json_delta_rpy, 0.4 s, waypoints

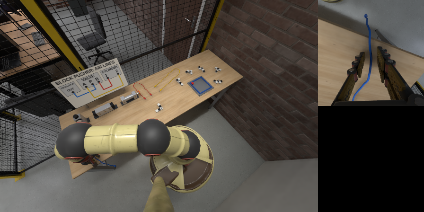R 363 528 36, 6 9 -99, -36 93 6, 30. Base. Camera 30 163 1034, 39 -28 -88, -57 -82 1

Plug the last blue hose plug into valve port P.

{"arm": {"position": {"x": -0.3, "y": -0.3, "z": -0.2}, "rotation": {"roll": 0.3, "pitch": 0.0, "yaw": 0.8}, "grip": 0.00}, "base": {"forward": 0.4, "left": 0.1, "turn_left": 0.0}}
